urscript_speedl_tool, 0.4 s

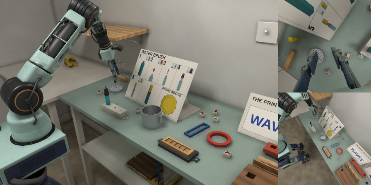R -163 489 1291, 20 96 21, -3 22 -97, 46. Base. Camera 638, -3 43 90, 100 7 0

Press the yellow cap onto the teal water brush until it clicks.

speedl(in_tool([0.030, -0.142, 0.153, 0.35, 0.38, -0.97]), a=5)
rq_move(171)
set_base([0.000, 0.000, 0.000])
